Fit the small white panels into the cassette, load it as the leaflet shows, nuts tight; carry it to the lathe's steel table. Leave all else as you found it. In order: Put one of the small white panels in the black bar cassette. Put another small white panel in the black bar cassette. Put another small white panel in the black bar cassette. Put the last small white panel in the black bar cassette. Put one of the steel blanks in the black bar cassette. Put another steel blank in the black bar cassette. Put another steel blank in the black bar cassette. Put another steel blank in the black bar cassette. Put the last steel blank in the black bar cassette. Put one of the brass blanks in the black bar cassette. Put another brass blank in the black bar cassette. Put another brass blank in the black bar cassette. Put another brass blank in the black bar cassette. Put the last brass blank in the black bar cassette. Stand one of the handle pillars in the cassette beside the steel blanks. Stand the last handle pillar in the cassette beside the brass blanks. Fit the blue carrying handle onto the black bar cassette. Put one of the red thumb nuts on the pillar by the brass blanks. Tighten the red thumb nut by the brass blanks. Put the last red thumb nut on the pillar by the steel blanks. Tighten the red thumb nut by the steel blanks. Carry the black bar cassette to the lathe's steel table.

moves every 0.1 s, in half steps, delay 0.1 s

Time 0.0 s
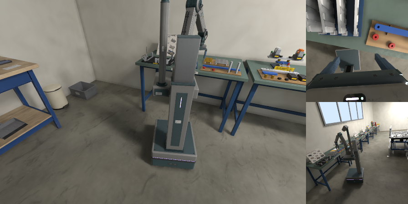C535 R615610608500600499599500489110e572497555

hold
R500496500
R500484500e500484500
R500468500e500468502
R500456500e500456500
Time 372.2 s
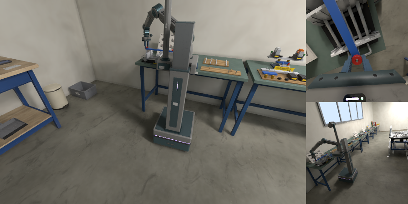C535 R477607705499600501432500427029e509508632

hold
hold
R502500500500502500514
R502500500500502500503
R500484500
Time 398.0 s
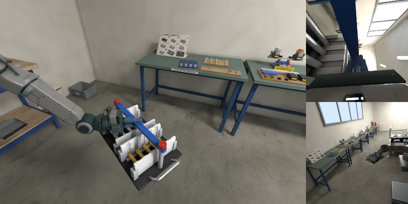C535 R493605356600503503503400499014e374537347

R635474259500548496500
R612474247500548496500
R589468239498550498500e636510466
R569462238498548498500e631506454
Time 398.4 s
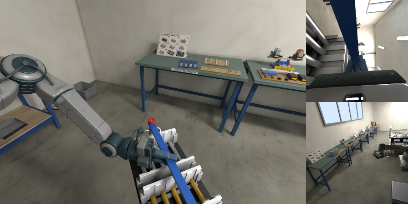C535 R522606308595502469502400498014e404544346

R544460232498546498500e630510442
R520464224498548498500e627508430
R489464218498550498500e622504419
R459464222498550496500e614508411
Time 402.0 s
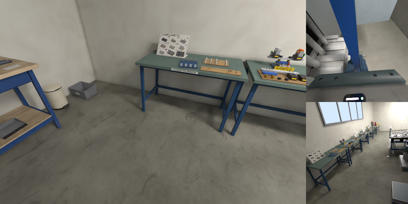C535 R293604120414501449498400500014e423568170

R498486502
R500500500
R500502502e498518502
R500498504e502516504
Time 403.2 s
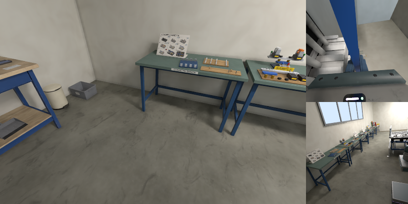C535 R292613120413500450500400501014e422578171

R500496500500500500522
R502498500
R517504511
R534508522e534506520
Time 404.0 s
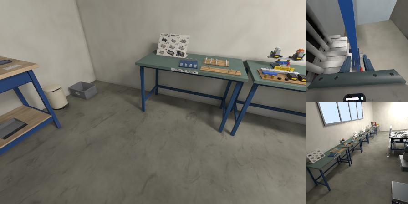C535 R301613125414500450500400501036e430578176

R527452516e531460514
R515430511e523442506
R511414509e516426503
R511410511e516416505
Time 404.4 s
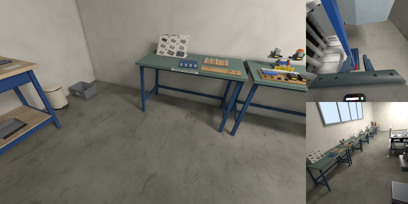C535 R307604129413500450500400501036e437570178

R511412511e511418507
R509416507e513422511
R506432506e505438510
R504450504e507456510
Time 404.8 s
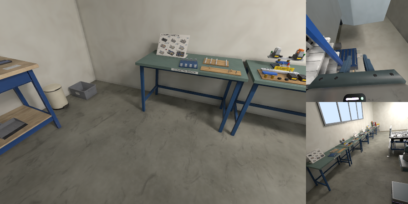C535 R309586131413500450499400501036e440552180

R502474502
R502490500
hold
hold
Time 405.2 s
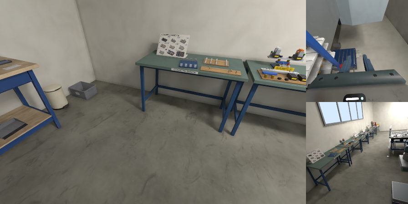C535 R310579131413500450500400501036e441546181

hold
hold
hold
hold
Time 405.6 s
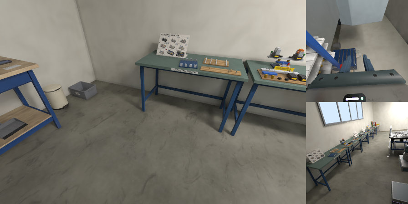C535 R310579131413500450500400501036e441547181

hold
hold
hold
hold
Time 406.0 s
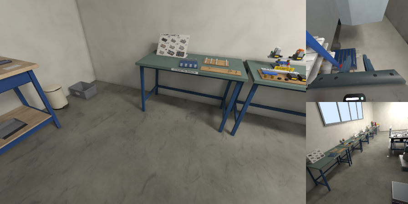C535 R310579131413500450500400501036e441547181

done
